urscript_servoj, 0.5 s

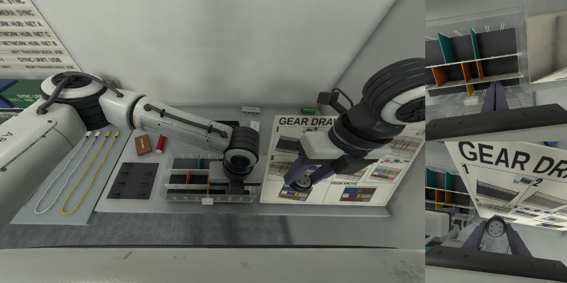R joints 91 65 -82 139 97 -96 74, 299 -234 157, 0 0 -100, 0 -100 0, 56. L joints 87 2 -102 106 84 -79 104, 302 -57 38, 0 0 -100, -1 -100 0, 2. Torso joints 392. Base. Head 0 52. Camera 145 0 514, 62 0 -79, 0 -100 0
servoj([1.5902, 1.1424, -1.4245, 2.4251, 1.6974, -1.6715, 1.2905]) # right
rq_move(143) # right
servoj([1.5191, 0.0351, -1.7852, 1.8511, 1.4634, -1.3755, 1.8215]) # left
rq_move(252) # left
set_torso([0.392])
set_base([0.000, 0.000, 0.0000])
set_head([0.0009, 0.9065])

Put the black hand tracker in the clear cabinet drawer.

servoj([1.5906, 1.1425, -1.4241, 2.4242, 1.6989, -1.6719, 1.2894]) # right
rq_move(157) # right
servoj([1.5131, 0.0320, -1.7919, 1.8497, 1.4510, -1.3727, 1.8239]) # left
rq_move(224) # left
set_head([0.0027, 0.9060])
